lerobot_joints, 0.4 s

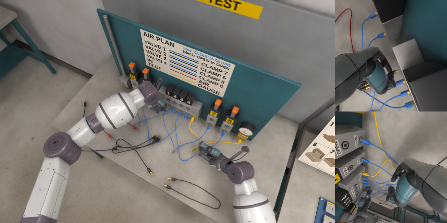R joints 89 40 -57 91 98 -60 138, 833 -19 936, 20 98 -3, 0 -4 -100, 8, tips 24 38 133, 26 79 136, 9 54 93. L joints 107 36 -72 65 76 -85 128, 951 236 870, 21 -65 -73, 6 -74 67, 0, tips 25 -43 133, 27 -70 136, 9 -56 78. Torso joints 377. Base. Camera 469 -84 1949, 40 25 -88, 49 -87 -3
{"right_j1.pos": 89.4, "right_j2.pos": 39.9, "right_j3.pos": -56.9, "right_j4.pos": 91.3, "right_j5.pos": 97.5, "right_j6.pos": -60.0, "right_j7.pos": 137.5, "right_grip.pos": 7, "right_thumb_x.pos": 23.8, "right_thumb_y.pos": 37.7, "right_thumb_z.pos": 133.1, "right_index_x.pos": 26.5, "right_index_y.pos": 79.1, "right_index_z.pos": 135.8, "right_middle_x.pos": 8.9, "right_middle_y.pos": 53.9, "right_middle_z.pos": 93.1, "left_j1.pos": 107.3, "left_j2.pos": 35.6, "left_j3.pos": -72.4, "left_j4.pos": 65.3, "left_j5.pos": 75.7, "left_j6.pos": -84.8, "left_j7.pos": 127.8, "left_grip.pos": 0, "left_thumb_x.pos": 25.1, "left_thumb_y.pos": -43.4, "left_thumb_z.pos": 133.3, "left_index_x.pos": 27.2, "left_index_y.pos": -69.9, "left_index_z.pos": 135.9, "left_middle_x.pos": 8.5, "left_middle_y.pos": -55.7, "left_middle_z.pos": 78.4, "t1.pos": 376.9, "forward.pos": 0.0, "left.pos": 0.0, "turn_left.pos": 0.0}

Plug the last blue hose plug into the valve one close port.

{"right_j1.pos": 89.4, "right_j2.pos": 39.9, "right_j3.pos": -56.9, "right_j4.pos": 91.2, "right_j5.pos": 97.6, "right_j6.pos": -60.0, "right_j7.pos": 137.5, "right_grip.pos": 7, "right_thumb_x.pos": 23.3, "right_thumb_y.pos": 37.0, "right_thumb_z.pos": 133.1, "right_index_x.pos": 26.7, "right_index_y.pos": 79.0, "right_index_z.pos": 136.1, "right_middle_x.pos": 8.9, "right_middle_y.pos": 54.0, "right_middle_z.pos": 92.3, "left_j1.pos": 107.5, "left_j2.pos": 34.7, "left_j3.pos": -72.3, "left_j4.pos": 63.6, "left_j5.pos": 75.5, "left_j6.pos": -84.6, "left_j7.pos": 127.0, "left_grip.pos": 0, "left_thumb_x.pos": 26.0, "left_thumb_y.pos": -48.4, "left_thumb_z.pos": 131.3, "left_index_x.pos": 28.2, "left_index_y.pos": -64.8, "left_index_z.pos": 132.9, "left_middle_x.pos": 8.5, "left_middle_y.pos": -55.7, "left_middle_z.pos": 78.3, "t1.pos": 376.9, "forward.pos": 0.0, "left.pos": 0.0, "turn_left.pos": 0.0}
